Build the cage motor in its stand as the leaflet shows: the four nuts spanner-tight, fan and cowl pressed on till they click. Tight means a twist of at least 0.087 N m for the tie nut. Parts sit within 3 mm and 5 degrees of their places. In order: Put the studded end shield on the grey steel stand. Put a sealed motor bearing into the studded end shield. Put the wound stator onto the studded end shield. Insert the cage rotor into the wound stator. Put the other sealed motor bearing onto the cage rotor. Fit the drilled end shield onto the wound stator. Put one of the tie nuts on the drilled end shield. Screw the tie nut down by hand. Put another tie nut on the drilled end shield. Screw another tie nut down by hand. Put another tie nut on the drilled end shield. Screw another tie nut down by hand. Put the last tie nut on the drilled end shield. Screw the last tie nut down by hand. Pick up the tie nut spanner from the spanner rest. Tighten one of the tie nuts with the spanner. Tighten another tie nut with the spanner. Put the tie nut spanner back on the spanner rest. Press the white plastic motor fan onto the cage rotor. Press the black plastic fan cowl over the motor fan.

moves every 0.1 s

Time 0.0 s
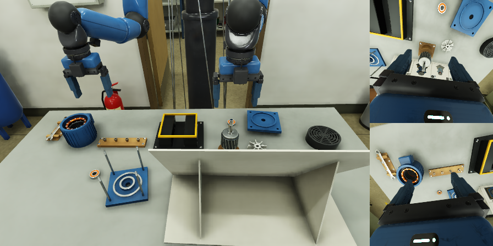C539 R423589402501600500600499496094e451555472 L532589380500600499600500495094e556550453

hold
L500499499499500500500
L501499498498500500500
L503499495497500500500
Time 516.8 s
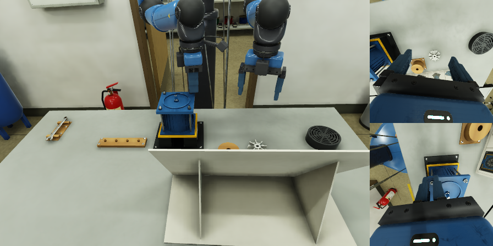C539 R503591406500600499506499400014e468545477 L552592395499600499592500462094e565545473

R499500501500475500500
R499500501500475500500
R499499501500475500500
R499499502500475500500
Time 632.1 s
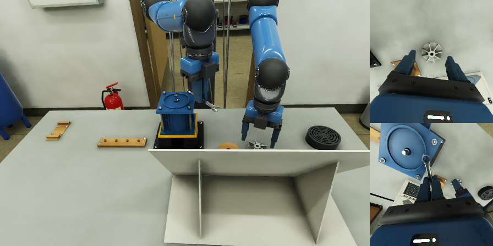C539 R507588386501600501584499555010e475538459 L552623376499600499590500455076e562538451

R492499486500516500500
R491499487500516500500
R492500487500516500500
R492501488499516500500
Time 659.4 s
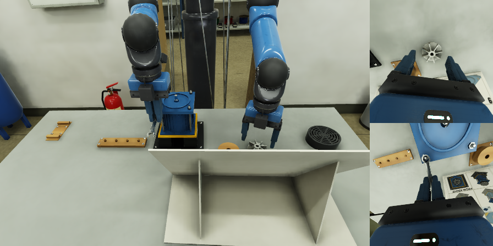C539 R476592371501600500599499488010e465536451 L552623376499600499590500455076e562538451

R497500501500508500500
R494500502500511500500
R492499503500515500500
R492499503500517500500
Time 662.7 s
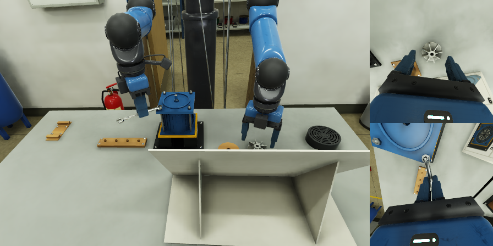C539 R465593379501600500542499409010e461540459 L552623376499600499590500455076e562538451

hold
hold
R500502501
R500501501
hold
R501501501
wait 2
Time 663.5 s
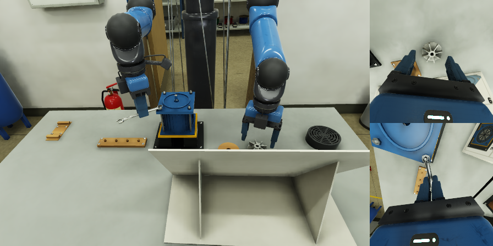C539 R465593379500600499542499409010e461540459 L552623376499600499590500455076e562538451

hold
R501501502
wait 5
R501502502
hold
hold
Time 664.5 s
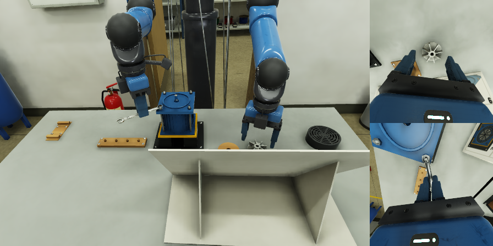C539 R465593379500600499542499409010e461540459 L552623376499600499590500455076e562538451

R501502503500502500500
R500502503500505500500
R500502503500505500500
R500502503500505501500
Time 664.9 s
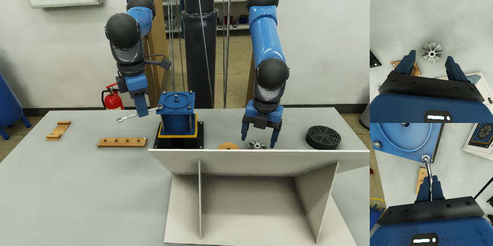C539 R465593380501600499537499407010e461540460 L552623376499600499590500455076e562538451

hold
hold
R501500501
hold
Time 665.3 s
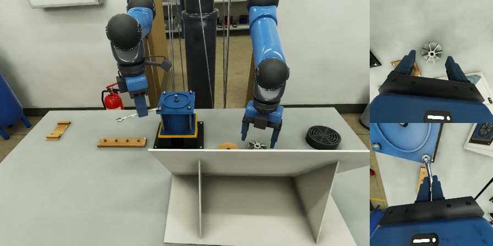C539 R465594380500600499534499406010e461540460 L552623376499600499590500455076e562538451

hold
R501500501
R501501501
hold
R501501500
hold
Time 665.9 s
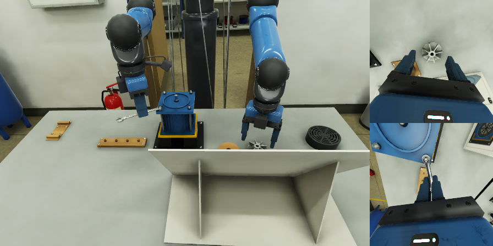C539 R465594380500600499534499406010e461540460 L552623376499600499590500455076e562538451

hold
R502501499500497500500
R503501497500492500500
R504501495500488500500
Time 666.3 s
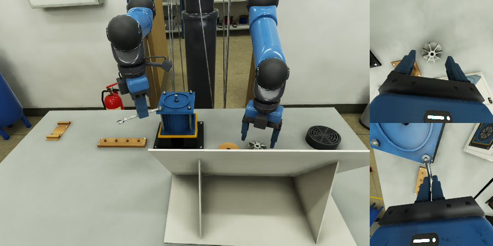C539 R465594379500600499542499409010e461540460 L552623376499600499590500455076e562538451

R504500495500485500500
R505500494500483500500
R506500494500482500500
R506499495500482499500
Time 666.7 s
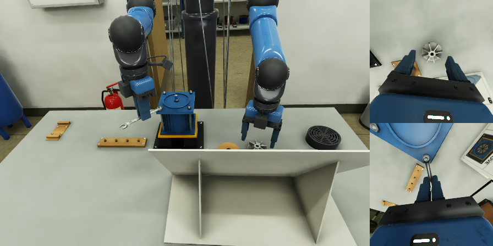C539 R467594377500600499563500422010e462539457 L552623376499600499590500455076e562538451

R506499496500482499500
R506499496501481499500
R506499496501481499500
R507499497500482500500
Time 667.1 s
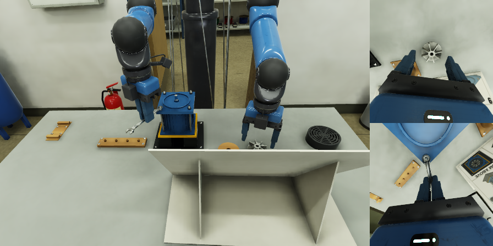C539 R469594374500600499581500441010e463538455 L552623375499600499590500455076e562538451

R507498497500482500500
R508499497501482499500
R508499497501482499500
R508499498501482499500
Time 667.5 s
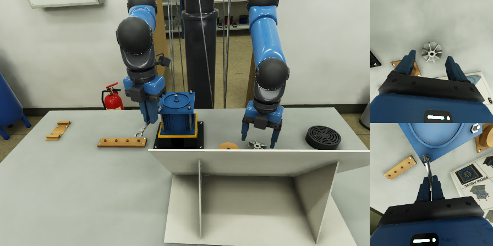C539 R473594373500600499593499464010e464537453 L552623376499600499590500455076e562538451

R508499499501483500500
R508499499500483500500
R508499500500483499500
R508499500501483499500
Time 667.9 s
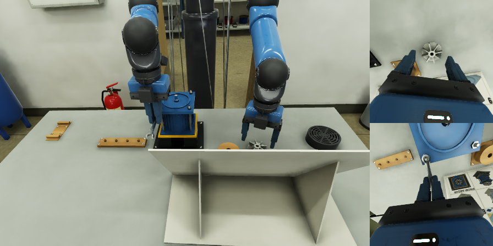C539 R476594372501600499599499490010e465536452 L552623376499600499590500455076e562538451

R509500501501483500500
R509500502500483500500
R509500502500483500500
R508500502501483500500
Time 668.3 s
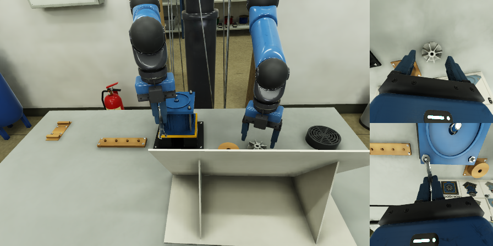C539 R479594372500600500599500513010e466536451 L552623376499600499590500455076e562538451

R508500502501484500500
R508499502500484500500
R507499503500484499500
R507499504500484499500
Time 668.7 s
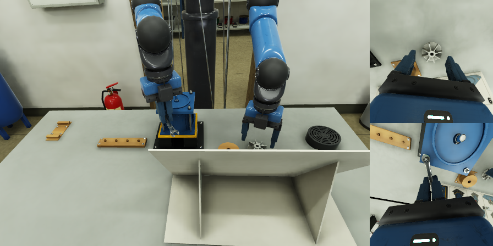C539 R483594373501600500591499541010e468536451 L552623376499600499590500455076e562538451

R507499504500484500500
R506499504500487500500
R504500503500491500500
R502500502
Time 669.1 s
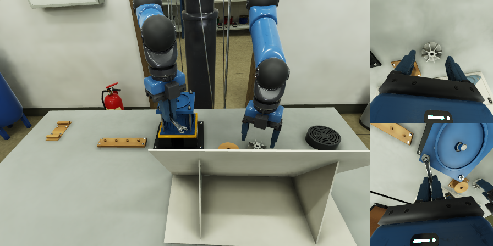C539 R485594374500600500583500556010e468536452 L552623376499600499590500455076e562538451

R501500501501499500500
hold
hold
R499499500499504499500
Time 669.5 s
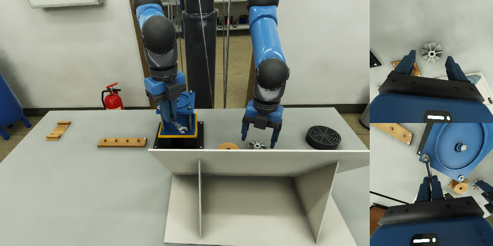C539 R485594374500600501583499556010e468536452 L552623376499600499590500455076e562538451

R497499499499508499500
R495500498500512500500
R493500498501515500500
R492500499500516500500
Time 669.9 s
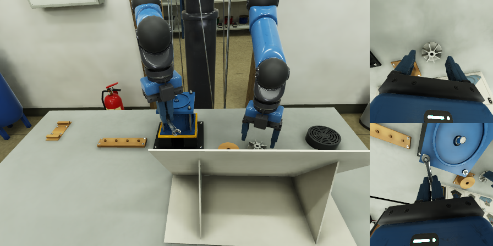C539 R483594373501600501592499539010e468536451 L552623376499600499590500455076e562538451

R492500499500516501500
R492500499500516501500
R491500500500516500500
R492499500500516500500
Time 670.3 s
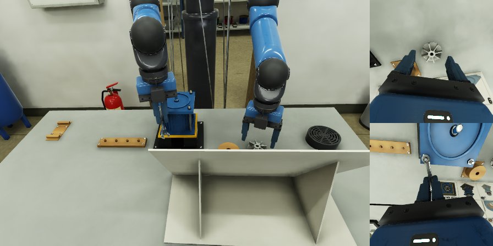C539 R480594372501600500599499515010e467536451 L552623376499600499590500455076e562538451

R492499500500516500500
R492499501500516500500
R493499502500516500500
R493499502500516501500
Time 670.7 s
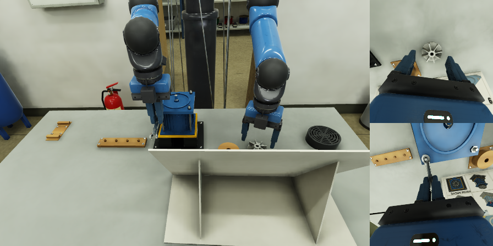C539 R476594372501600499600499491010e465536451 L552623376499600499590500455076e562538451

R493499503501516500500
R494499503501513500500
R496499503501509500500
R498499502500505500500
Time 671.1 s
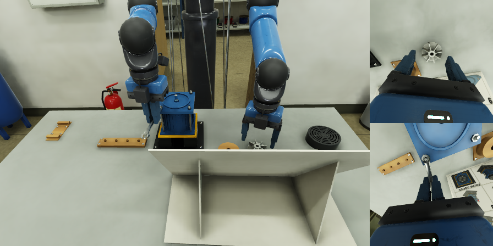C539 R474594372501600500597499474010e464536452 L552623375499600499590500455076e562538451

hold
hold
R501500502501500500500
hold
R500499502501501500500
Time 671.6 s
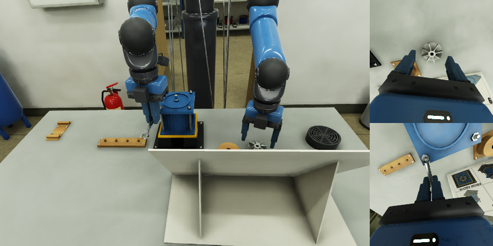C539 R474594372501600500596499473010e464536452 L552623376499600499590500455076e562538451

R499499502500504500500
R497499503500507500500
R495499504500511500500
R494499504501513500500
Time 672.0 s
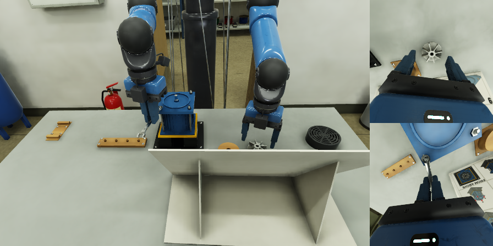C539 R473594373501600499593499463010e464537453 L552623376499600499590500455076e562538451

R494500505501514500500
R494500505500515500500
R495499506500514500500
R495499506501513500500
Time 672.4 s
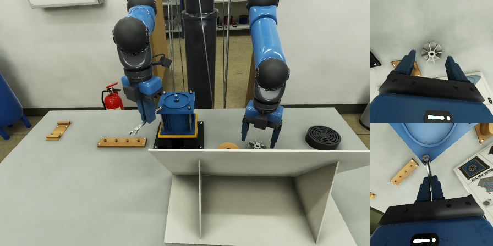C539 R470594374501600499585499447010e463538454 L552623376499600499590500455076e562538451

R496499505501511500500
R497499504501508500500
hold
hold
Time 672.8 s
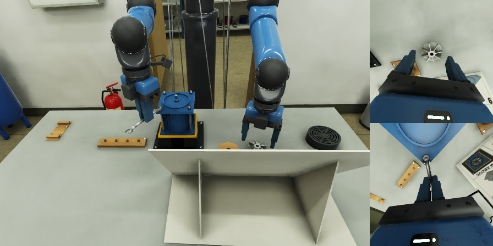C539 R469594375500600499576499435010e463538455 L552623376499600499590500455076e562538451

R499499502500503499500
R498499503500505499500
R498499503501505500500
R498499503501504500500
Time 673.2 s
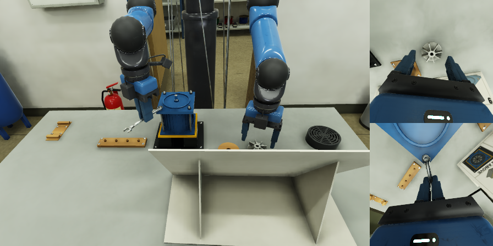C539 R468594375500600499573499432010e462538455 L552623376499600499590500455076e562538451

hold
hold
R499499502501503500500
R498499503501505500500
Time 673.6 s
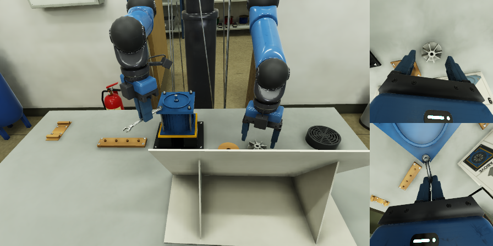C539 R468594376500600499571499429010e462538456 L552623376499600499590500455076e562538451

R498499503500505500500
R498499503500505500500
hold
hold
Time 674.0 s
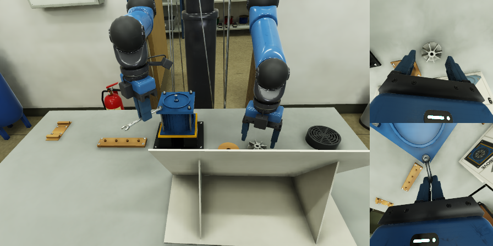C539 R467594376500600499567499425010e462539456 L552623376499600499590500455076e562538451

R499499502501503499500
R498499503501504499500
R498499503501505500500
R498499503501505500500
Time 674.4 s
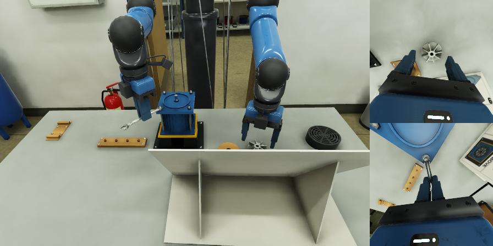C539 R467594377500600499563499422010e462539457 L552623376499600499590500455076e562538451

hold
hold
R499499502500503500500
R499499503500505500500
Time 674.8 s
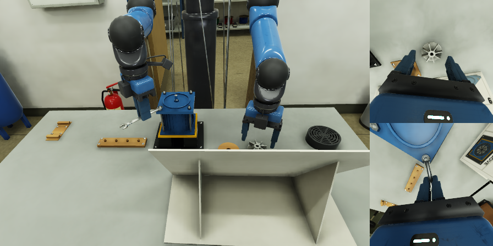C539 R467594377500600499561499420010e462539457 L552623376499600499590500455076e562538451

R499500504501506499500
R500500504501505499500
R500500503
hold
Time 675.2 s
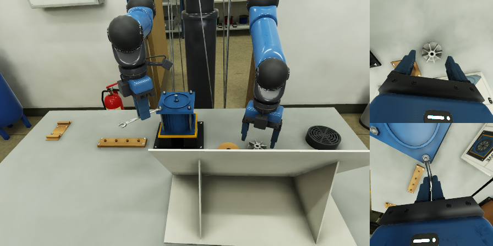C539 R466594378500600499556499417010e462539458 L552623375499600499590500455076e562538451

hold
R500500503500503500500
R500500503500505500500
R500500503501506500500
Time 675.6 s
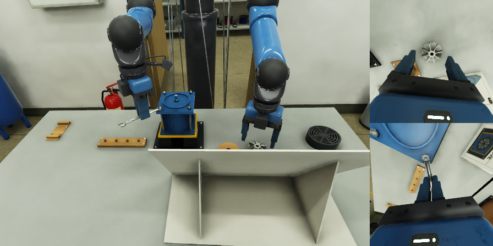C539 R466594378500600499553499415010e462539458 L552623376499600499590500455076e562538451

R500500503501505500500
R501500503500504499500
R501500502
hold
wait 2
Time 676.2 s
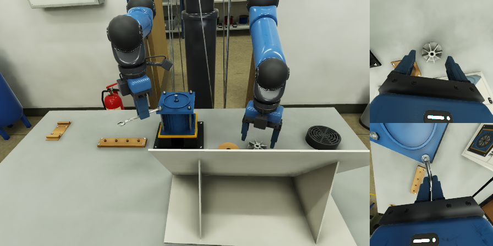C539 R466594378500600499550499413010e461540459 L552623376499600499590500455076e562538451

R500500503501504500500
R500500504501507500500
R499500505500509499500
R499500505500509499500
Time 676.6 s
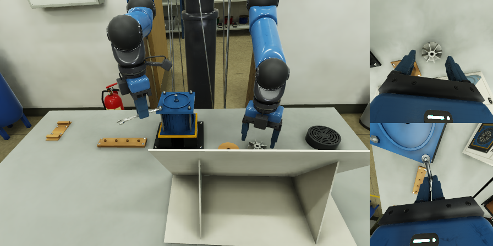C539 R465594379500600499543499410010e461540460 L552623376499600499590500455076e562538451

hold
R501500502501503500500
hold
hold
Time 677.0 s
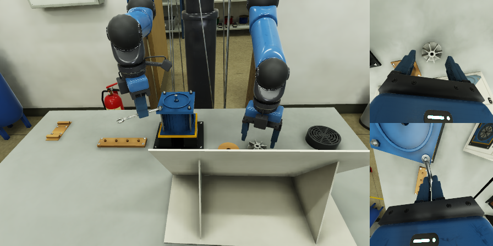C539 R465594380500600499539499408010e461540460 L552623376499600499590500455076e562538451

hold
R501500500500498499500
R502500498500495499500
R502499498500493500500
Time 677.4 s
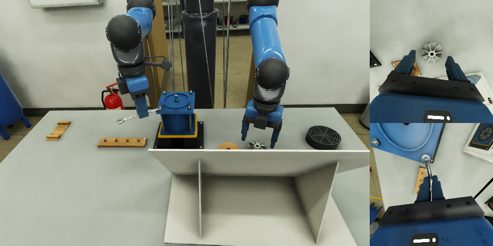C539 R465594379501600499542499409010e461540459 L552623376499600499590500455076e562538451

R503499498500493500500
R502498498
R502497499
R502494500
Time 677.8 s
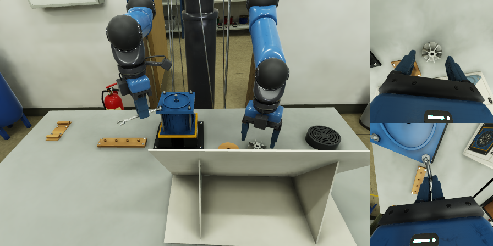C539 R466594379500600500547500412010e461540458 L552623376499600499590500455076e562538451

R502492501
R502491501
R501491500
R500493501500501500500
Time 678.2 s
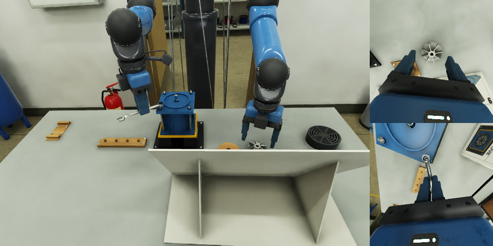C539 R466590379501600500547499412010e461540458 L552623376499600499590500455076e562538451

R499495503500502500500
R498497506500505500500
R497498510500508500500
R497499514500511500500
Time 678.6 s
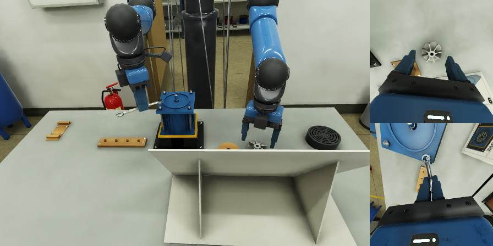C539 R466589381501600499540499409010e461541461 L552623376499600499590500455076e562538451

R498499515500514500500
R498500517500516501500
R498500518500516501500
R499500519500515500500
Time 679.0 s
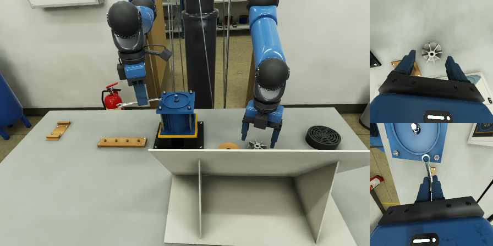C539 R465589389500600499518499402010e461543468 L552623376499600499590500455076e562538451

R500499519500515500500
R500499519501516500500
R500499519501516500500
R501500518500516500500
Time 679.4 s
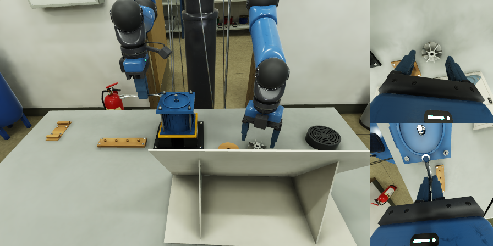C539 R464589396500600500497500400010e460545476 L552623376499600499590500455076e562538451

R502500517500516500500
R502500517500515500500
R501501516500514500500
R501501513500512500500
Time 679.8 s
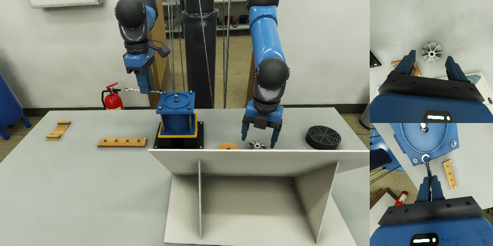C539 R465589405500600499471499404010e460546483 L552623376499600499590500455076e562538451

R501501510500510500500
R501501507500506500500
R501500504500503500500
R501499501500502500500
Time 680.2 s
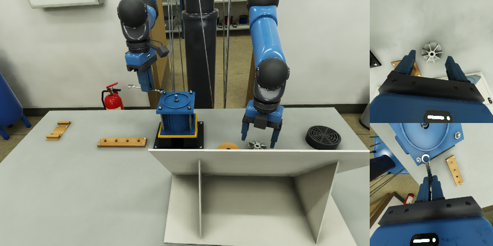C539 R465589408499600499461499408010e460546486 L552623376499600499590500455076e562538451

hold
R500500500
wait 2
R500499501
R501499502
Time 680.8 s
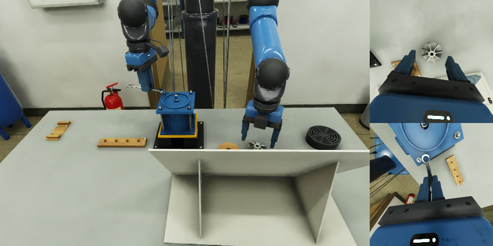C539 R465589408499600499460499408010e460546486 L552623376499600499590500455076e562538451

R501500503
R501500504500499500500
R501500505
R501500506500499500500
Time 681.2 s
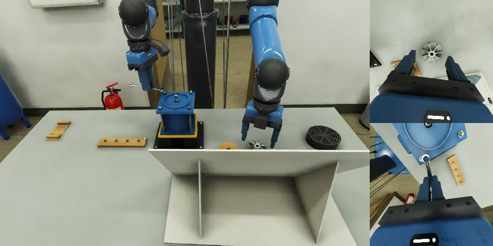C539 R466589409499600499461499408010e460547488 L552623376499600499590500455076e562538451

R502501507500499500500
R502502506500499500500
R500504505500499500500
R499505503
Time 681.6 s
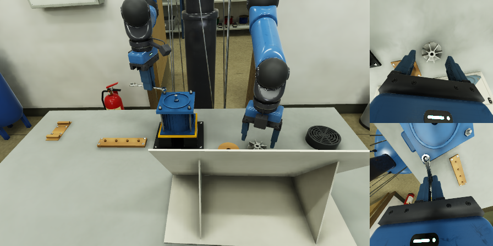C539 R466590412499600499462499407010e460547491 L552623376499600499590500455076e562538451

R500505501
R500505500
R500503499
R500501499
